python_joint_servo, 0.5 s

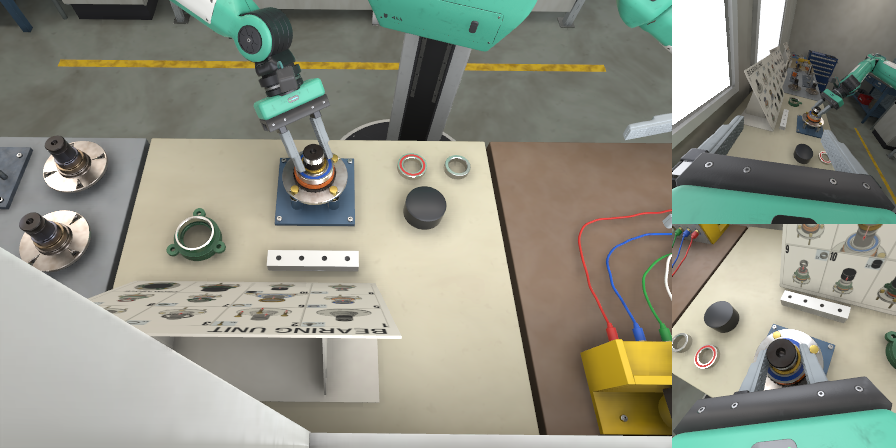R joints 105 57 -114 136 -120 41 42, 487 -121 109, 42 52 -75, 77 -64 -1, 44. L joints 14 66 12 118 -55 62 -36, 502 320 306, 40 -89 -24, -91 -41 3, 110. Torso joints 604. Camera 891 64 717, -43 -15 -89, -34 94 0
right.servo_j([1.824, 0.996, -1.988, 2.367, -2.093, 0.710, 0.734])
right.gripper.move(0.044)
left.servo_j([0.251, 1.153, 0.206, 2.057, -0.952, 1.077, -0.632])
left.gripper.move(0.110)
torso.move(0.604)

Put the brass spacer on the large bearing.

right.servo_j([1.822, 0.994, -1.988, 2.367, -2.095, 0.712, 0.737])
right.gripper.move(0.059)
